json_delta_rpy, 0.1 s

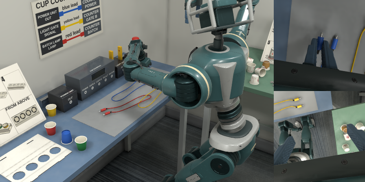R 329 -351 355, 0 0 -100, 0 -100 0, 110. L 512 -153 47, -1 -32 -95, -100 5 0, 11. Base. Camera -502 1324 940, 51 -71 -49, -82 -58 -2

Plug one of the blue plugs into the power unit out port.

{"left": {"position": {"x": 2.2, "y": 8.6, "z": 6.9}, "rotation": {"roll": 0.0, "pitch": 0.0, "yaw": 3.1}, "grip": 0.00}}
